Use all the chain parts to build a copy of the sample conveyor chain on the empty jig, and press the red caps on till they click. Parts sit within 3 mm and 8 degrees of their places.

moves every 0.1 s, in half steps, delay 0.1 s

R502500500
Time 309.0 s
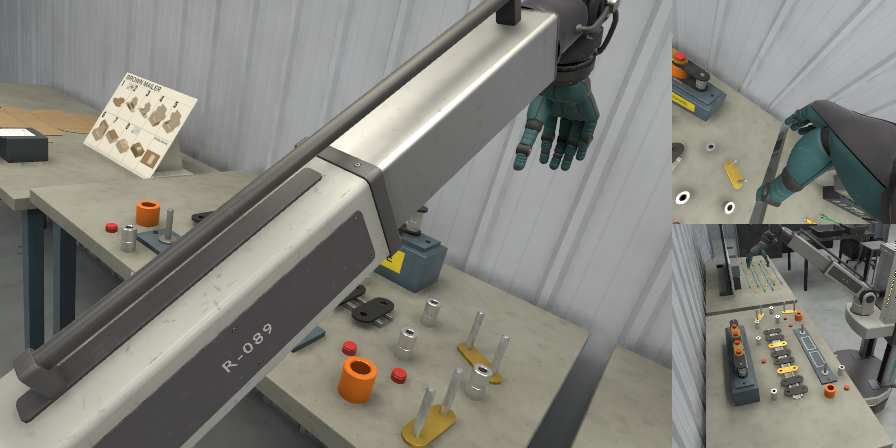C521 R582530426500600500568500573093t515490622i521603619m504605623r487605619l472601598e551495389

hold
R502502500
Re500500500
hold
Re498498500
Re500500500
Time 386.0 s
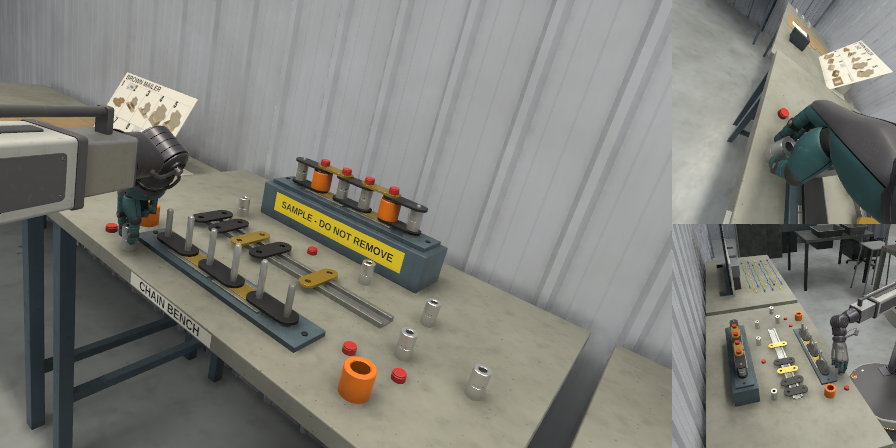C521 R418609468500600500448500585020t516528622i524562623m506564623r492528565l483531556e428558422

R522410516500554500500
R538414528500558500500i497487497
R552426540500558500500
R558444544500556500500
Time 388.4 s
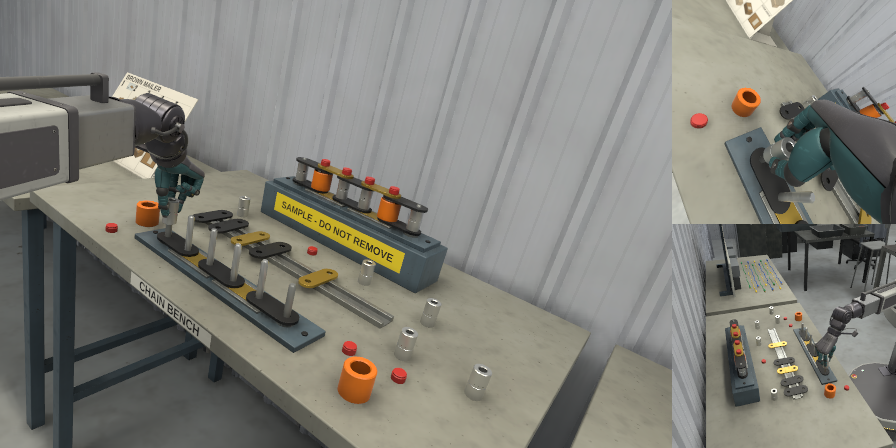C521 R433603480500600500514500599020t515527622i524562623m506563623r492528564l483531556e426555428

R502520498
hold
R502500500
hold
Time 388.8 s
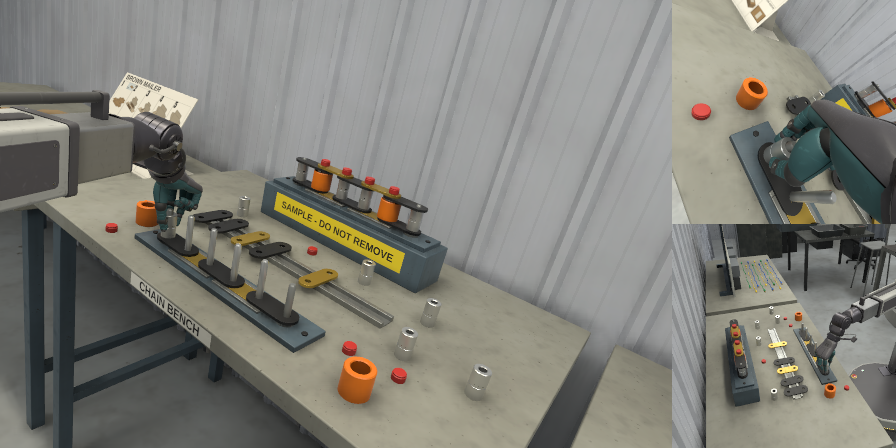C521 R433607480500600500514500599020t515527622i524562623m506563623r492528564l483531556e426557428

hold
Rt502517495i499492498m500493497
R502492500t501506498i500497499m500497499r500500499
R504458500t500499500i500501500m500501500r500500501
R508422496r499500500
R530408486i499501500m500501500r500500499
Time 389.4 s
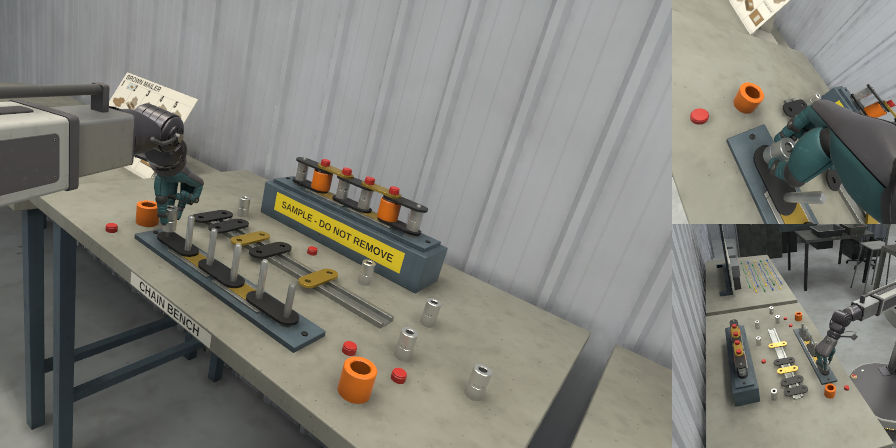C521 R433599480500600501514499599024t515525622i524564623m506565623r492528565l483531556e426550428

R556412474t500500499i499500500m500501500r500500499
R584446458t500498500i500503500m500504500r500500502l500500502
R606486448t500495500i500509500m500507500r500500505l500499505
R616508446t500492500i500512500m500510500r499501509l500501507
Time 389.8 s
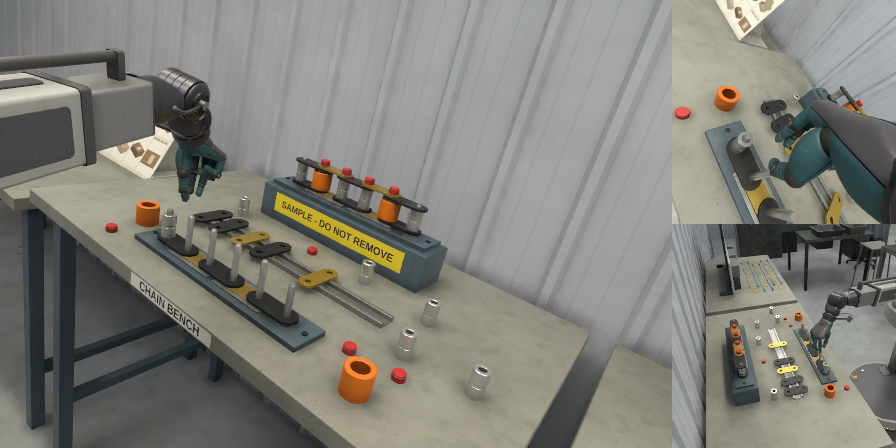C521 R450587472500600501514499599029t515524622i524567623m506568623r492528566l483530558e440540421

R616514446t500490500i500512499m500511500r499501506l500501510
R614514446498500500500t500489500i500511499m500512500r500501504
R614514444t500490500i500510499m500510500r500501503l499501505
R616514444t500495500r500501503l500501504
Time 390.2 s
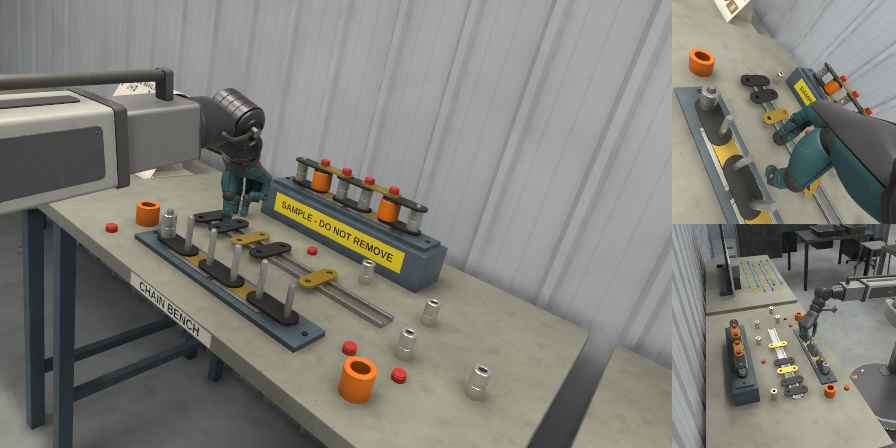C521 R474590460500600500514500599055t515512622i524581623m506582623r492530574l482531567e461542411

R616514444
R614514446i500501500r500501502
R614514446l500501502
R612514446r500501501
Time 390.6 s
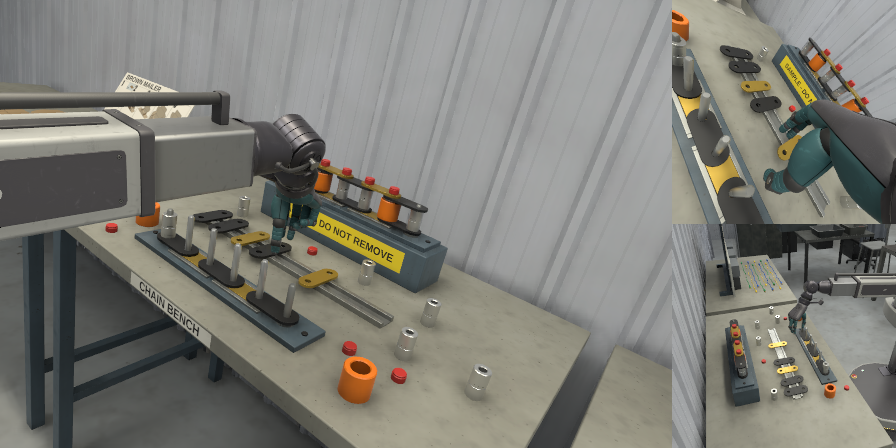C521 R499593448499600500514500599059t515510622i524585623m506585623r492531577l482532569e482545402

R612514446
R614514446
R614516446
R612516446
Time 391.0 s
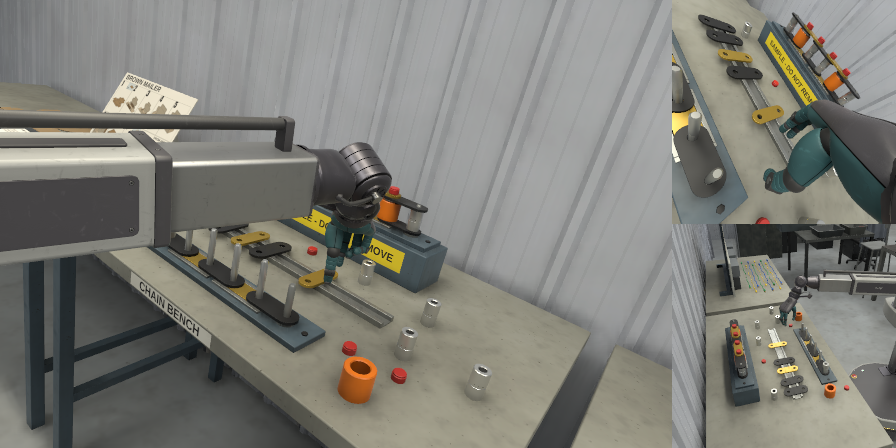C521 R524596436499600500514500599059t515510622i524585623m506585623r492532578l482533570e504547393

R610514446
R604512450
R594514454
R576520464
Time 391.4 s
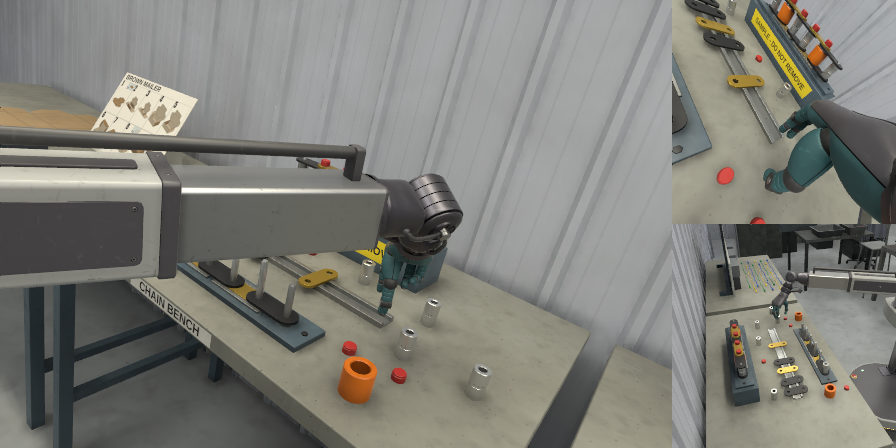C521 R546599425499600500514500599059t515510622i524585623m506585623r492532578l482533570e524550385

R556524474
R530516486
R510504494
hold
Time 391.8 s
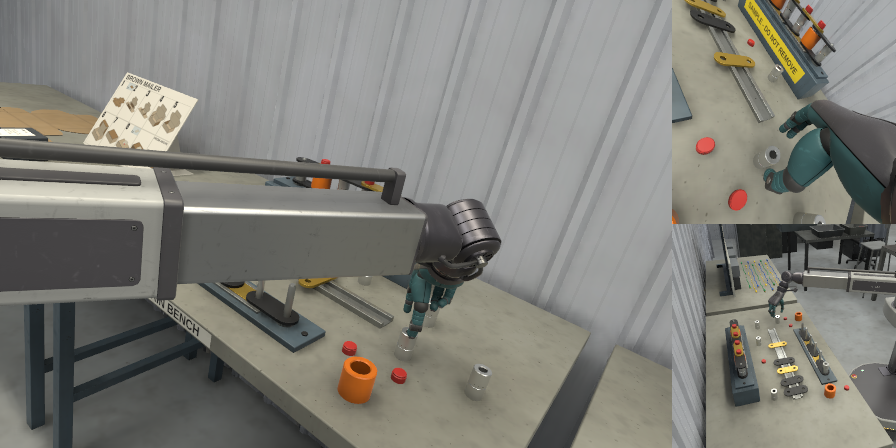C521 R554602421500600500514500599059t515510622i524585623m506585623r492532578l482533570e531553382

hold
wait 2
R500500502
hold
hold
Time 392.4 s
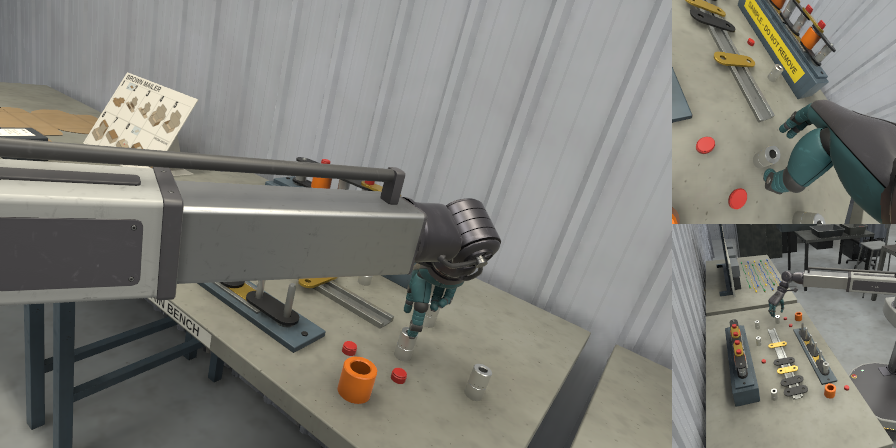C521 R554602421500600500514500599059t515510622i524585623m506585623r492532578l482533570e531553382

R500500500
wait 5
R500524500t500503500i500496500m500496500
R502548500t500506500i500493500m500493500
R502554500t500509500i500490500m500490500
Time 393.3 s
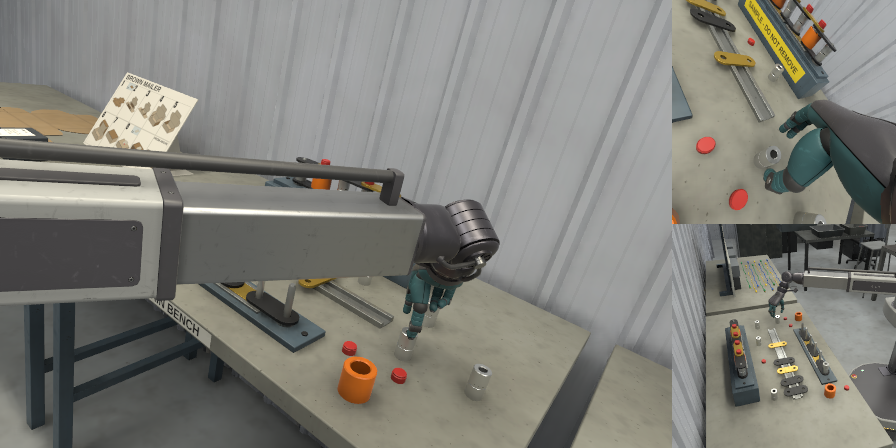C521 R553606421500600500514500599057t515511622i524583623m506583623r492532578l482533570e531557382

R502544500t500510500i500489500m500489500
R502526500i500488500m500489500
Rt499505500i500488500m500489500
Rt499504500i500493500m500494500
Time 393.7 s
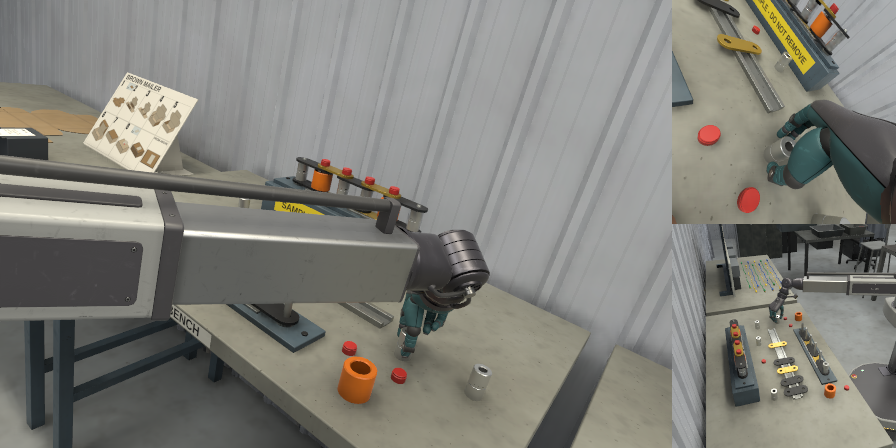C521 R554614421500600500514500599033t516522622i524569623m506570623r492532578l482533570e531562382

Rt500505500i500495500m500494500
Rt500508500i500496500
Rt500504500i500498500m500499500
Rt501507498i499495499m500496498r500499498l501500499
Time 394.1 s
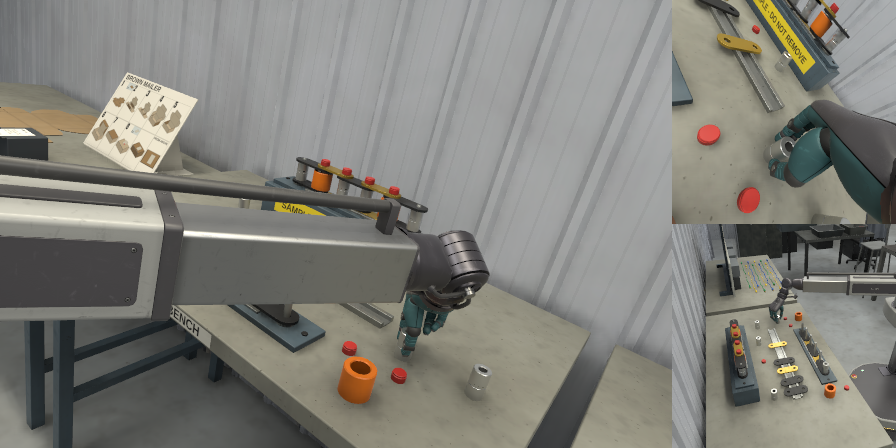C521 R554613421500600500514500599024t515526623i524564623m506565624r492532578l482533570e531562382

R500500500t501514495i499491498m499491496r500499496l501499497
Rt502520493i498488497m499488495l501499496
Rr500499496l502499496
Rt502521493i498487497m500489496r500499496l502499496
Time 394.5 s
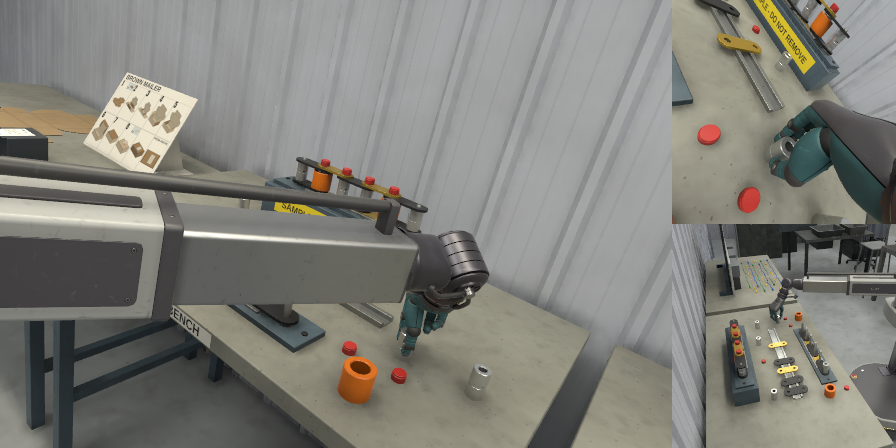C521 R554613421500600500514500599021t515527622i524562623m506563623r492531575l483532566e531562382

Rr500499496l501500496
R498498500r500499496l501499496
R478486502500502500500i498489497r500499496l501499496
R452472504500506500500r500499496l501500496
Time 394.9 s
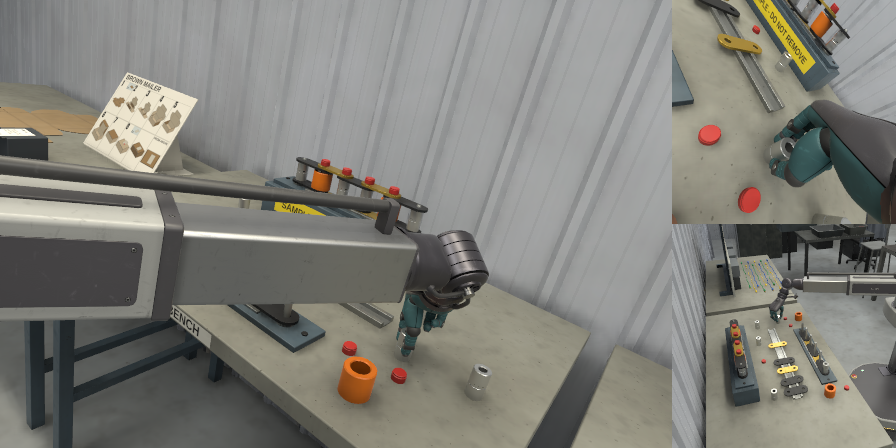C521 R552613421500600500515500599021t514526622i524561623m506562623r492529571l484530561e529561382

R428458506500510500500r500499496l500500497
R414450508500512500500t504522492r500499496
R408446510500514500500r500500496l500500498
R406446510500514502500
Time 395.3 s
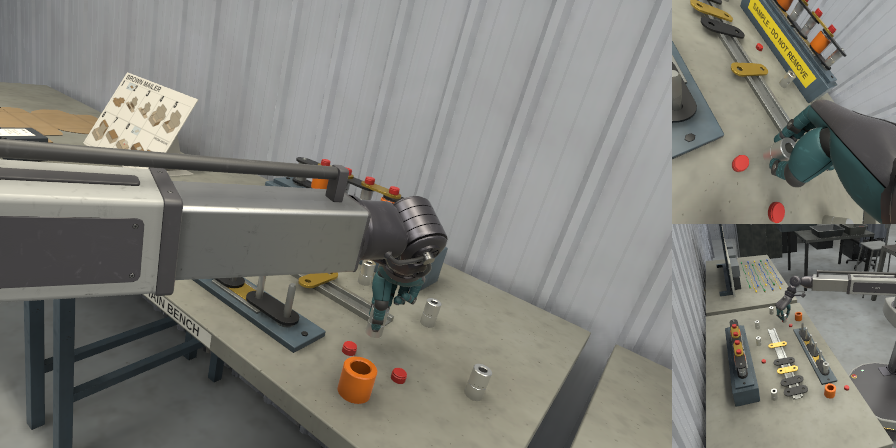C521 R535602423501600500524500597021t514526622i524561623m506562623r492528567l483530558e510553382

R404444510500514502500
R406446510500512502500r500500497
R412450510500512500500
R422458508500512500500
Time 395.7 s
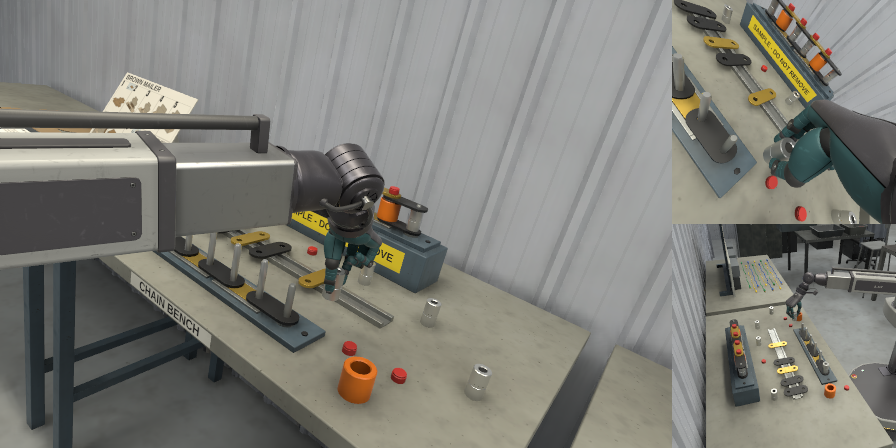C521 R514591425500600500533500594020t515526622i524561623m506562623r492528564l483531556e488544383

R432470506500510502500
R446484506500508502500
R468494504
hold
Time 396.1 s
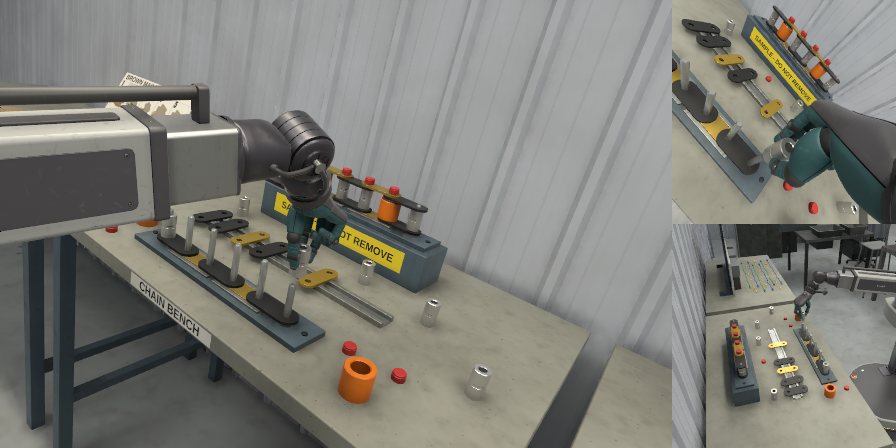C521 R502587426500600500539500592020t515526622i524561623m506562623r492528564l483531556e476540383

hold
hold
hold
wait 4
R504518502
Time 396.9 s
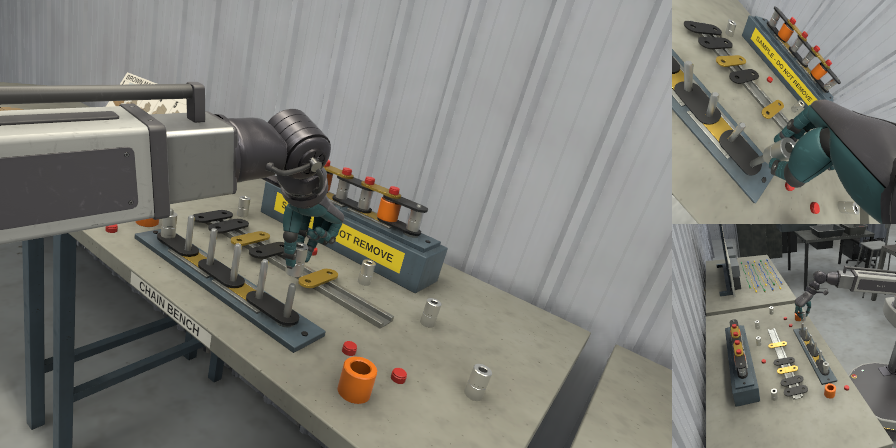C521 R502587426500600500539500592020t515526622i524561623m506562623r492528564l483531556e476540383

R506538504
R504538502
R502528500
R502528500
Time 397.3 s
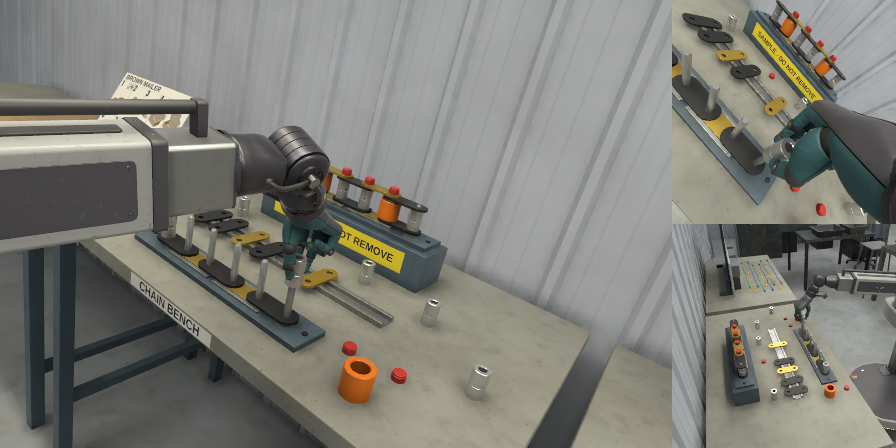C521 R502594427500600500539500592020t515526622i524561623m506562623r492528564l483531556e476546383

R502536500
R502550500
R500558500
R500542500
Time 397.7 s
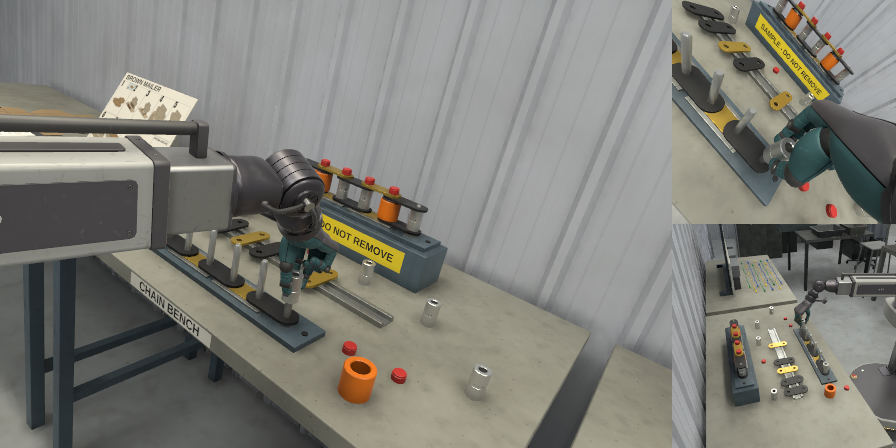C521 R503603427500600500539500592020t515526622i524561623m506562623r492528564l483531556e476555383

R502520500
R502506500
hold
hold
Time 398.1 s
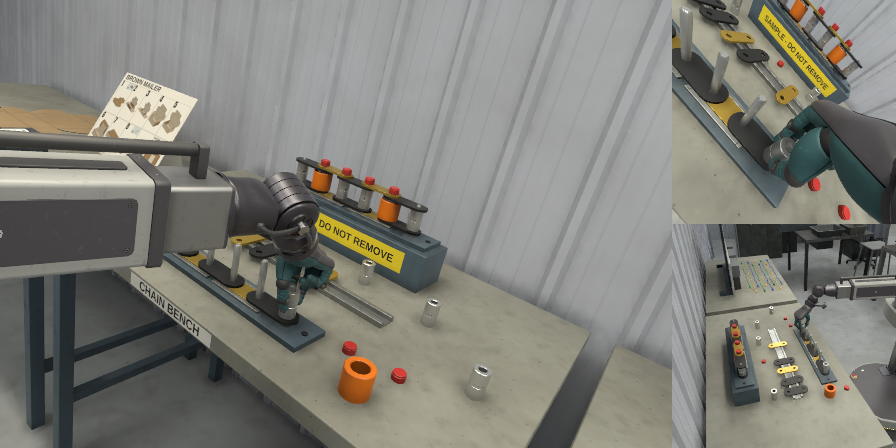C521 R503607427500600500539500592020t515526622i524561623m506562623r492528564l483531556e476557383

Rt502512497i499494499m500495499r500500499
Rt501500500i500501500m500499500r500500499
Rt500499500m500501500r499500500
Rr499500500
Rt500500499i500501500m500501499r500500499
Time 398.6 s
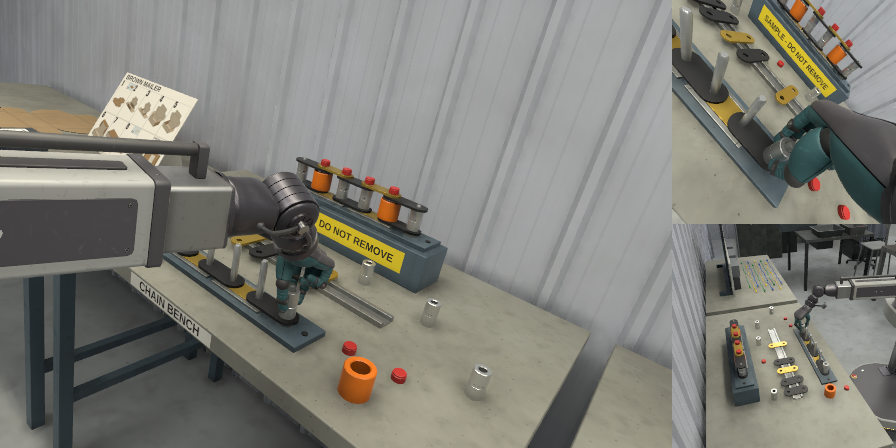C521 R503607427500600500539500592025t515524622i525563623m506564623r492528565l483531556e476557383

Rt500499499m500501499r500500499
Rt500496500i500505500m500505500r501500500l500500501
Rt500493500i499513500m500511500r500501506l499500505
Rt500491500i499514500m500513500l500499507
Rt500490500i499513499m500512500r499502510l499501507
Rt500490500i500511499m500511500r499502508l500501507
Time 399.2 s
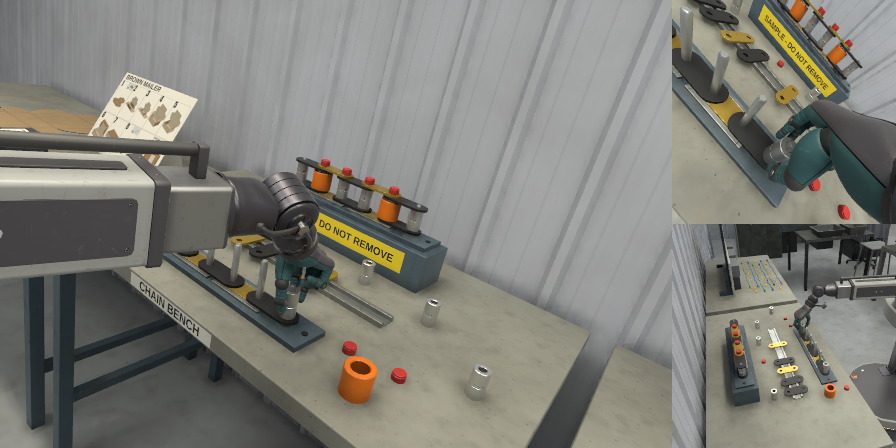C521 R503607427500600500539500592044t515516622i524575623m506575623r492529570l483530561e476557383

Rr499502506l500502508
Rt500497500
Rt500501500l500501504
R502478500
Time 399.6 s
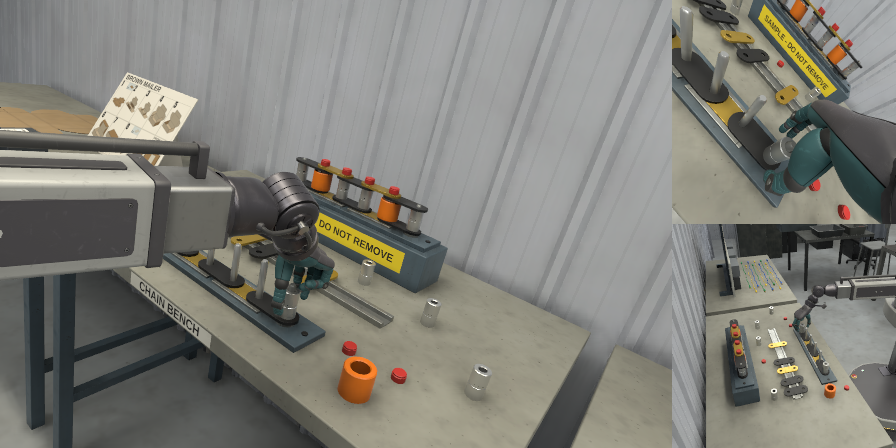C521 R503607427500600500539500592060t515509622i524584622m506584623r491531578l483532569e476557383

R502440500
R512416514500502500500
R528412540
R546440568498516500500
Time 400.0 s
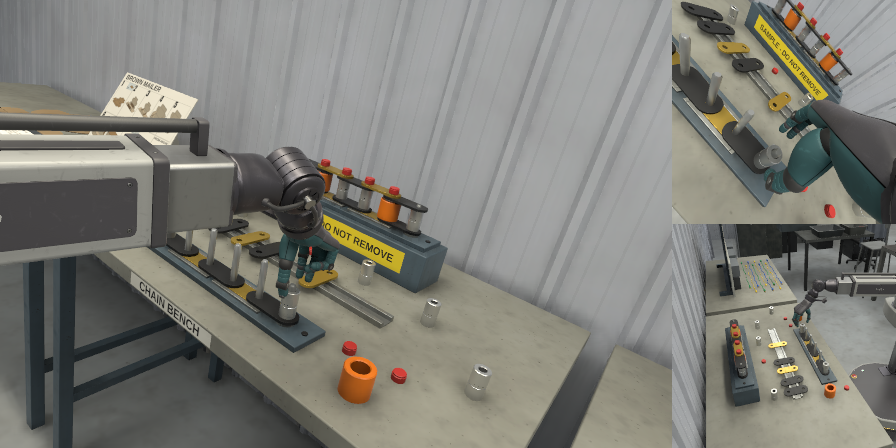C521 R504594429500600500540500592059t515510622i524584622m506584623r491531578l482532570e479544387

R562484590500536500500
R570516602500550500500
R572530604500554500500
R570534606500556498500
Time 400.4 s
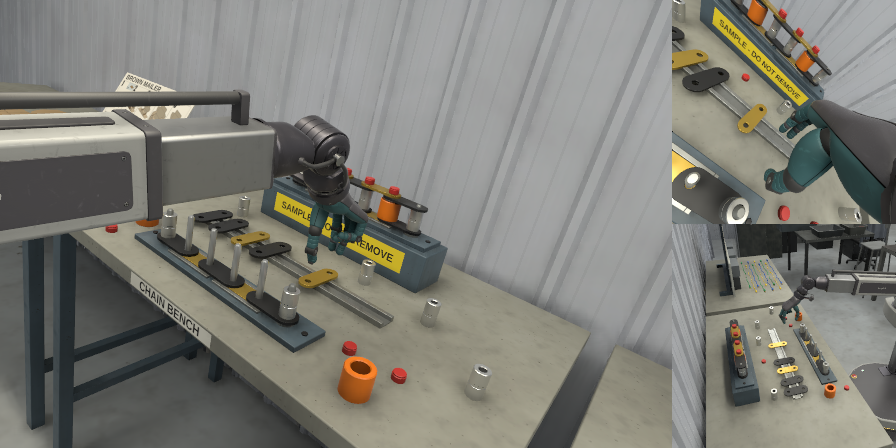C521 R517591448499600499563501578059t515510622i524584622m506584623r491531578l482532570e487544410

R570534604502556498500
R568530600502552496500
R564530592500548496500
R554526582500544498500
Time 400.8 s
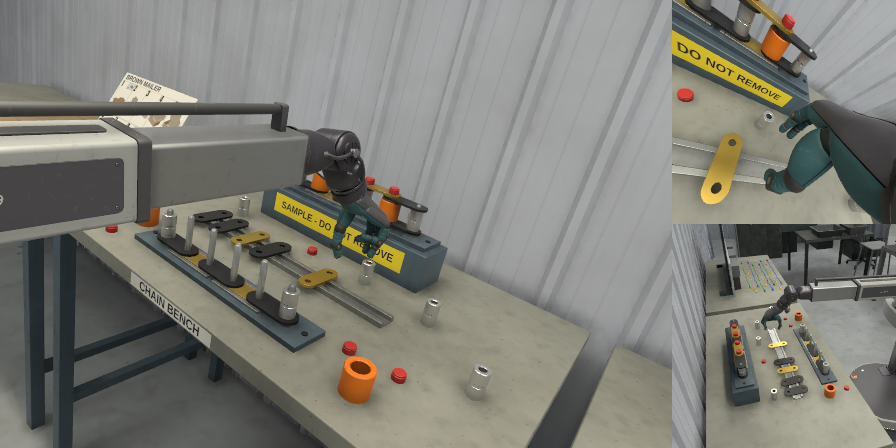C521 R532598470499600500588501547059t515510622i524584622m506584623r491531578l482532570e495549437

R546524568500538498500
R532518546500526498500
R516508520
R504502504
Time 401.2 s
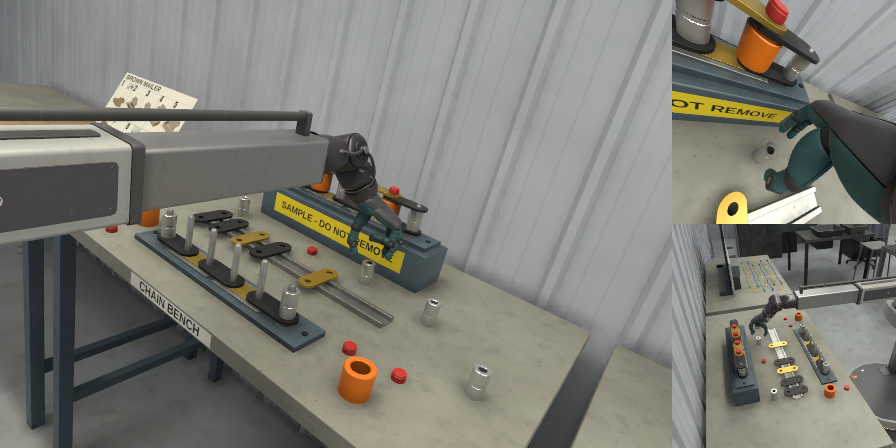C521 R540602483499600499597501525059t515510622i524584622m506584623r491531578l482532570e500552452

hold
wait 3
R502500498
hold
hold
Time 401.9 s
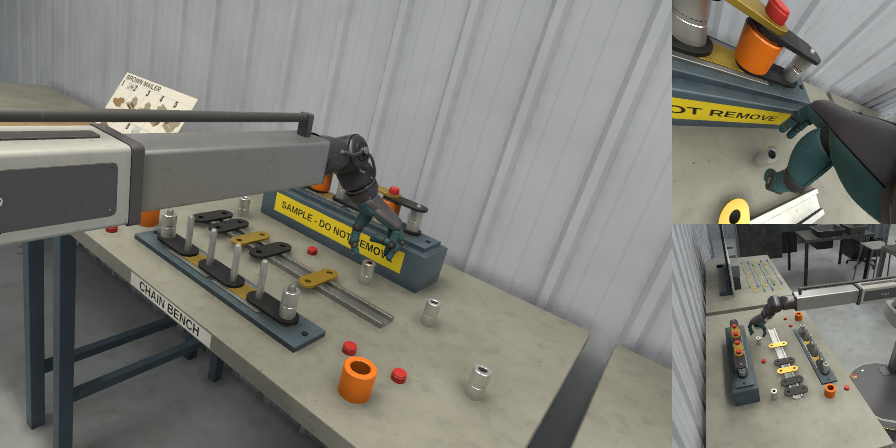C521 R540602482500600500597500525059t515510622i524584622m506584623r491531578l482532570e500552452

R502498498
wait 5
R500526500t500503500i500493500m500497500
R500548500t500506500i500490500m500493500
R500554500t500509500i500487500m500490500
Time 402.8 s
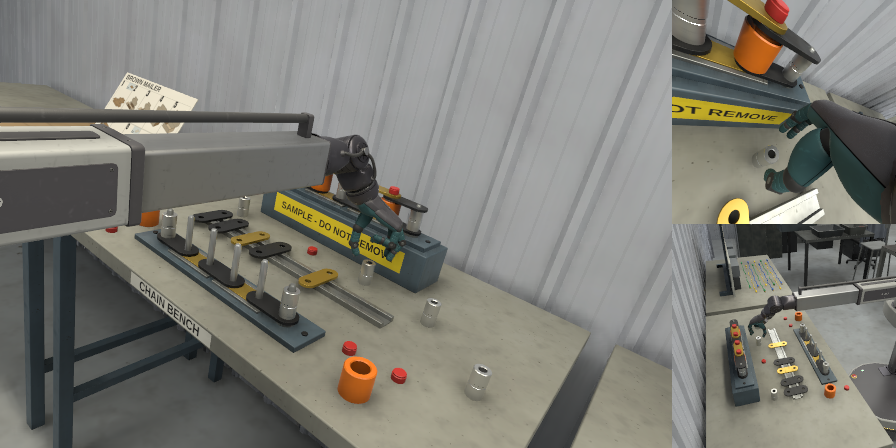C521 R540605482500600500597500525056t515512622i524581623m506583623r491531578l482532570e500557452

R500544498t500510500i500488500m500489500
R500526498i500490500m500489500
Rt500506500i500491500m500489500
Rt500504500i500497500m500493500
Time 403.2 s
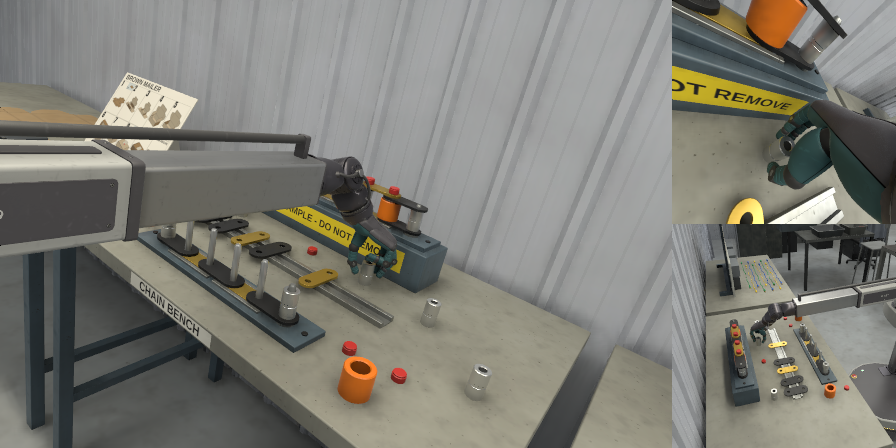C521 R540613482500600499597500525032t515522622i524567623m506570623r491531578l482532570e499562452

Rt500506500i499500500m500495500
Rt500508500i499503500m500496500
Rt500503499i499499500m500498499
Rt501510497i499494499m500494498r500499497l500500499
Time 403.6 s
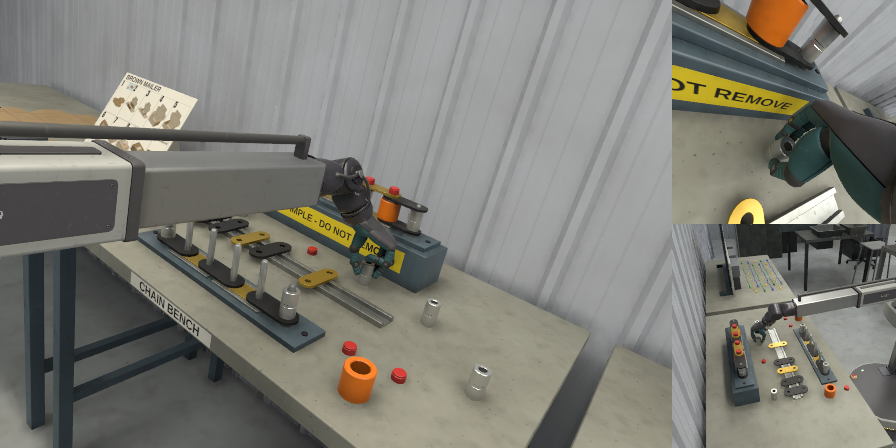C521 R540613482500600500597500525024t515526622i523567623m506564623r491531578l482532570e499562452

R502500500t502517494i499489498m500490496r500499496l501499496
Rt502519493m500489495
Rt501517494i499490498m499490496r500499496l502500496
Rt501514496i499492499m499492497r500499496l502500496
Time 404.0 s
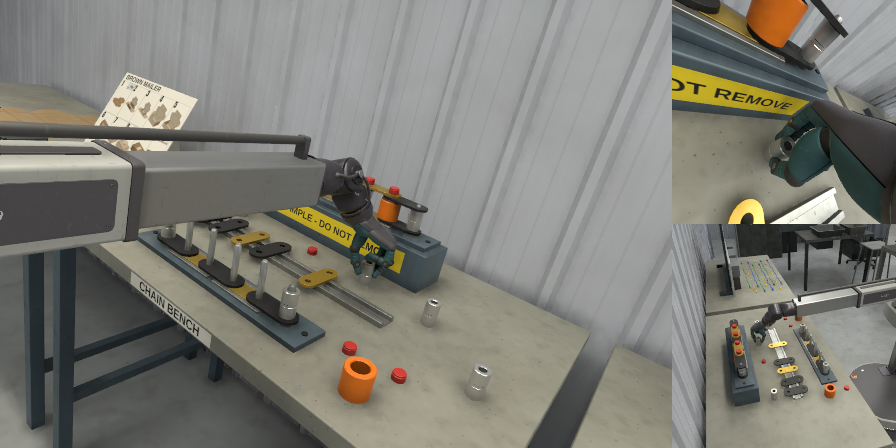C521 R540613482500600500597500525021t515527621i524564623m506563623r491530575l483531565e499562452

Rr500499496
R498496496r500499496l501499496
R484478484502496500500r500499496l500499496
R468458470502492500500
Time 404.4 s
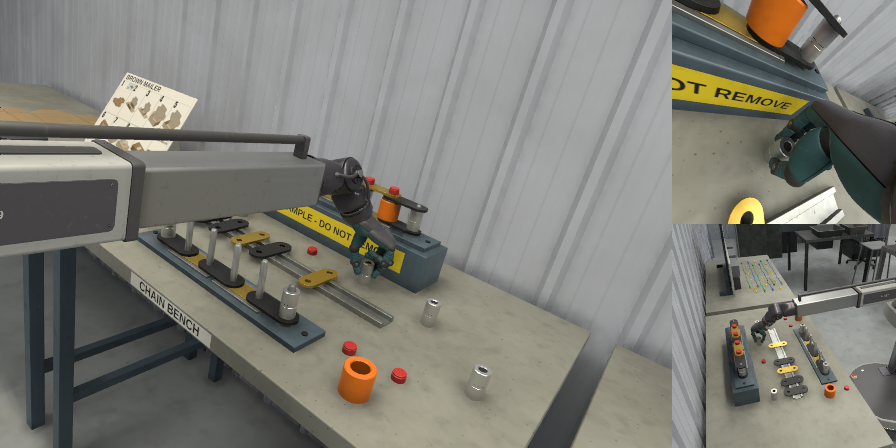C521 R539612481500600500597500526021t515527622i523563623m506562623r492529570l484530560e498561450

R446448450500488500500t501517494m500492497r500499496l500500498
R430448436498484500500t502519494i499492498m500491497r500499496l500501498
R422450428500482500500t502521493i499490498m500490496r500500496
R420454426500482500500r500500496
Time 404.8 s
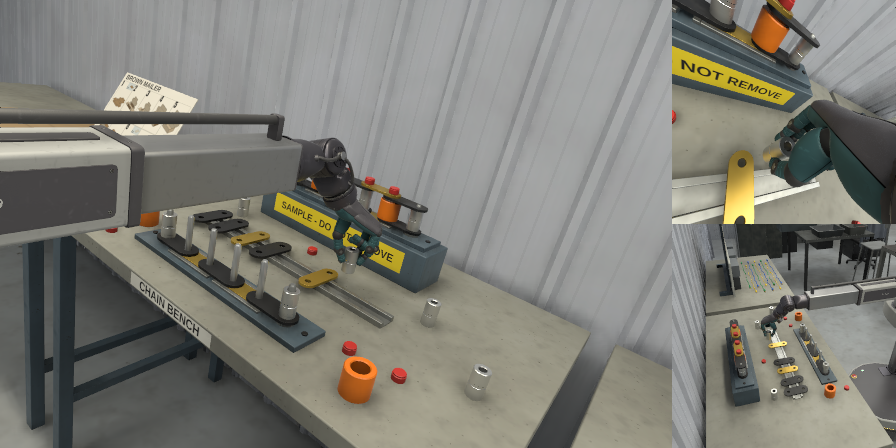C521 R525601469501600500593499537021t515527622i524564623m506562623r492528567l483531557e485552435

R418452424500482502500
R416452424498482502500r500500497
R418452426498482502500
R418454426498484502500
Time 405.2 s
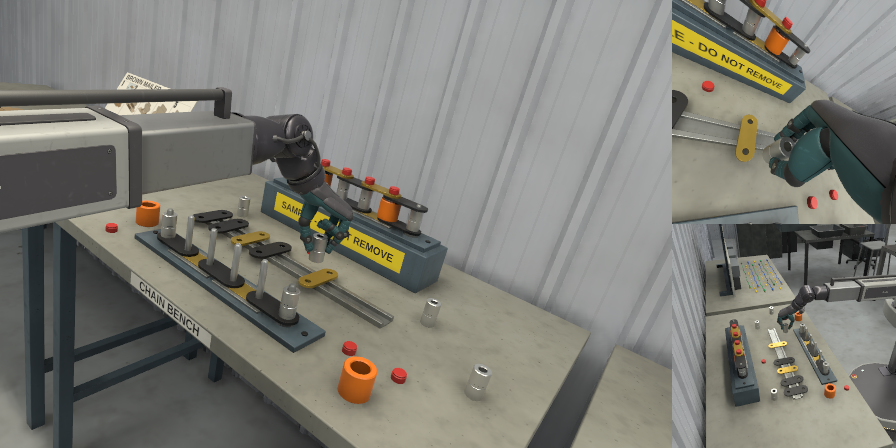C521 R506591453501600500587499549021t515527622i524563623m506562623r492528565l483531556e469543415

R424460430500484502500
R432468438500484502500
R448492450498488502500
R462510464498490502500
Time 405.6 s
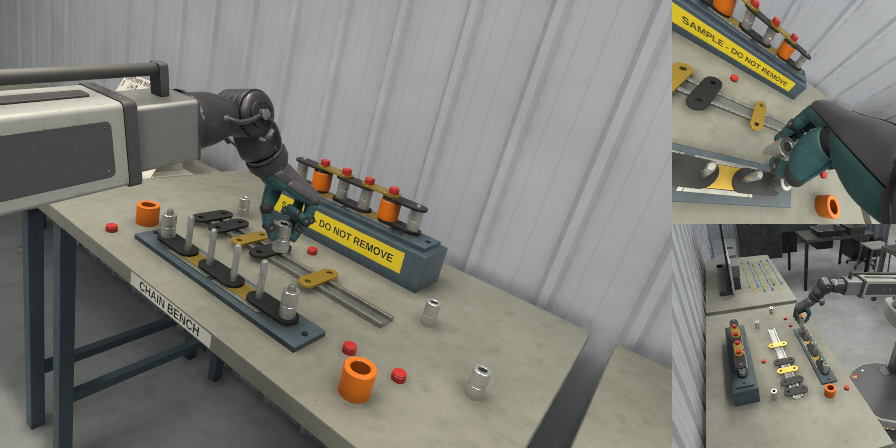C521 R491585439501600500582499558021t515527622i524563623m506562623r492528565l483531556e456539400

R482512482
R496504494
hold
hold
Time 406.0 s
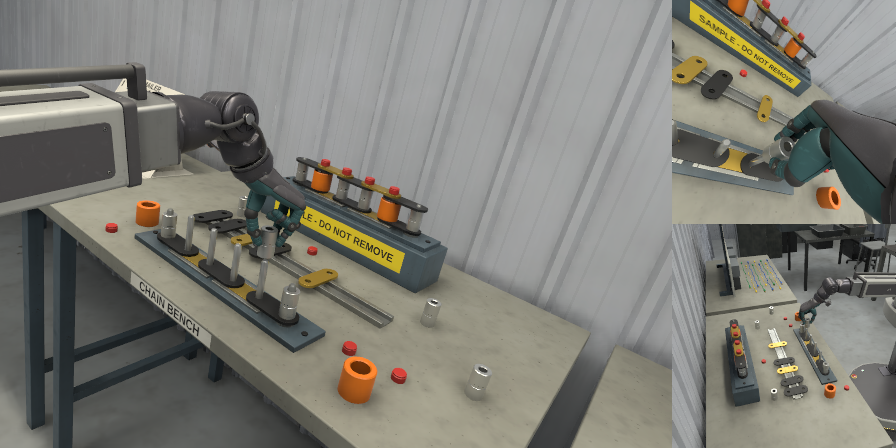C521 R489586437500600500580500560021t515527622i524563623m506562623r492528565l483531556e454540397

hold
R502500500
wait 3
R504508500
R504516500
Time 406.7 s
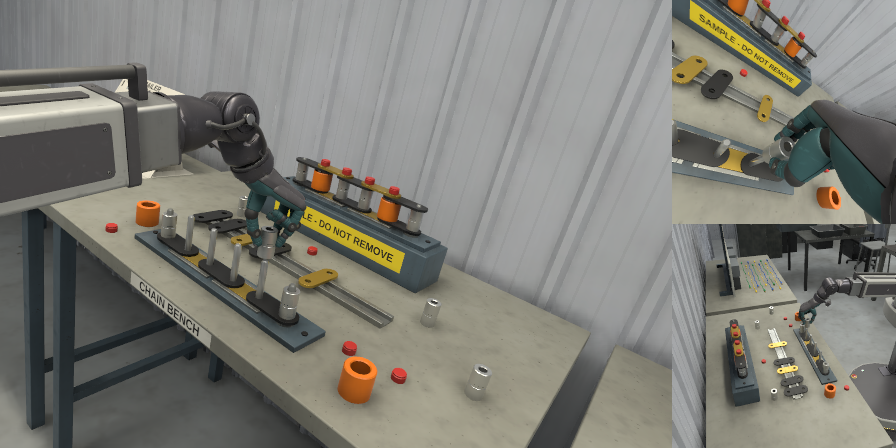C521 R489587437500600500580500560021t515527622i524563623m506562623r492528565l483531556e454541397

R502520500
R502522500
R502530500
R502538500
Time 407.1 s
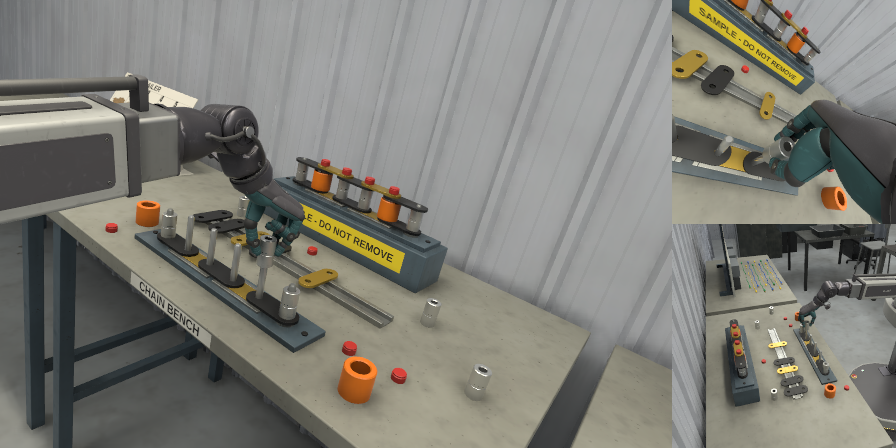C521 R489593437500600500580500560021t515527622i524563623m506562623r492528565l483531556e454545397

R502546500
R502548500
R502546500
R500540498
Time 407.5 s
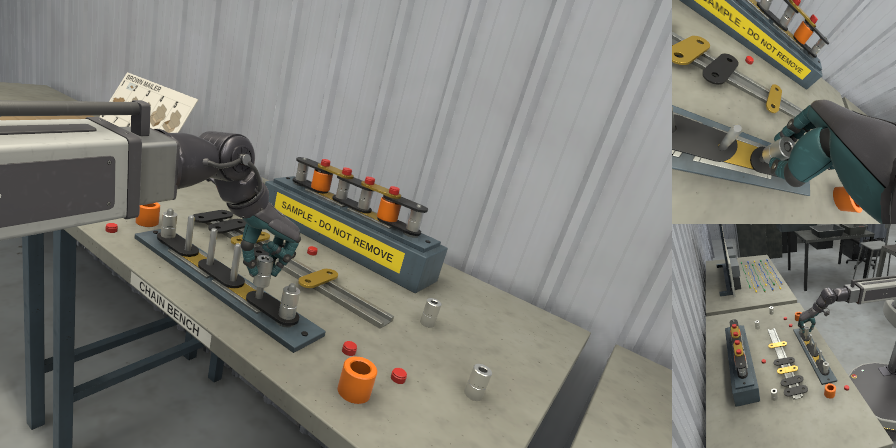C521 R489603437500600500580500560021t515527622i524563623m506562623r492528565l483531556e454553397

R502528498
R502516500
hold
hold
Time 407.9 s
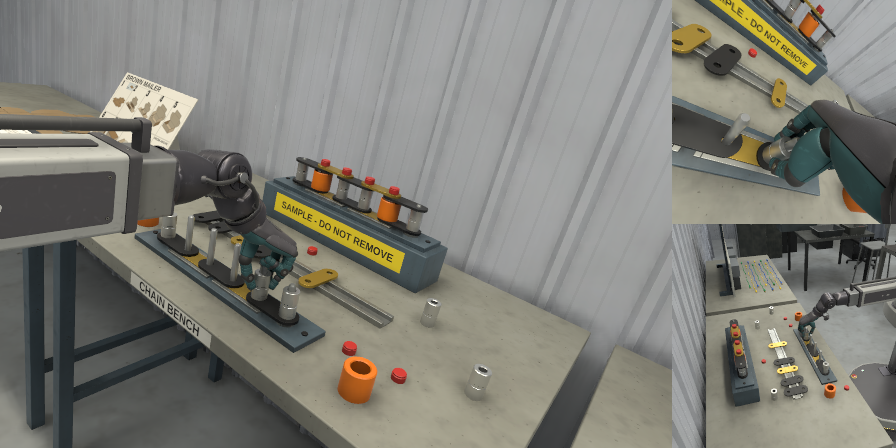C521 R489607437500600500580500560022t515526622i524563623m506563623r492528565l483531556e454557397

R502502500t502516495i498492498m500492497
Rt501506499i499497500m500497499r500500499
R502500500t500499500i500501500m500501500r500500499l500500499
Rr499500500l500500499
Ri500501500m500501500r499500500l500500501
Rt500499500i500501500m500501500r500500501l500500501
Rt500497500i500503500m500503500r501500500
Rt500494500i500509500m500509500r500500503l500500502
Rt500492500i500512500m500512500r500501506l500500508
Rt500490500i500512500m500512500l500500510
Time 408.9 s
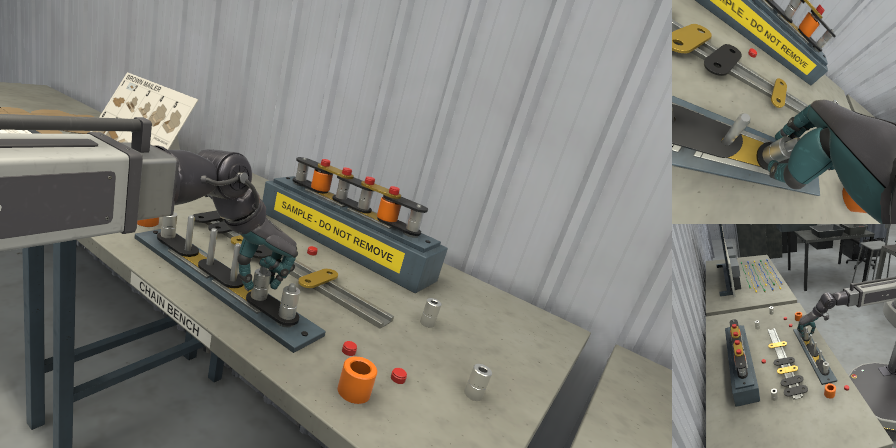C521 R489607437500600500580500560037t515520622i524572623m506572623r492528568l483531558e454557397

Rt500490500i499511500m500511500l500501510
Rt500491500i499509500m500509500r500501503
Rt500496500r500501503l499501504
Rt500499500r499501503l500501502
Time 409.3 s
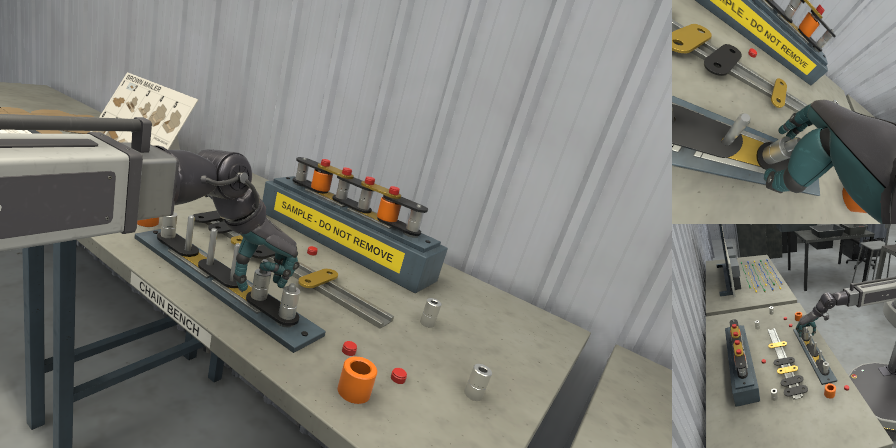C521 R489607437500600500580500560059t515509622i523584623m506583623r492530574l482532567e454557397

R502494500t500501500r499501503l500501502
R502466500l500501502
R504434500
R522416504
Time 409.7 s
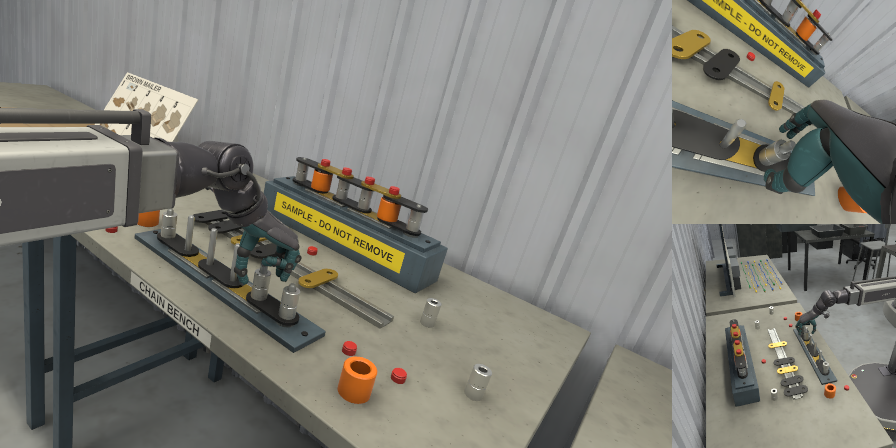C521 R489600437500600500580500560059t515510622i523585623m506584623r491531578l481533569e454551397

R546416508
R576448514l501500501
R602486518
R612512522
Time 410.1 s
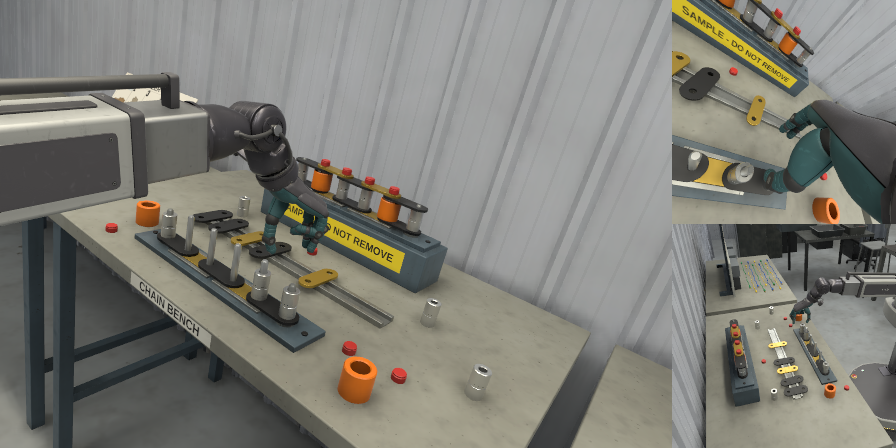C521 R501588439500600500580500560059t515510622i523585623m506584623r491531578l482533570e463541400

R614520522
R614524520
R614526520
R612526520
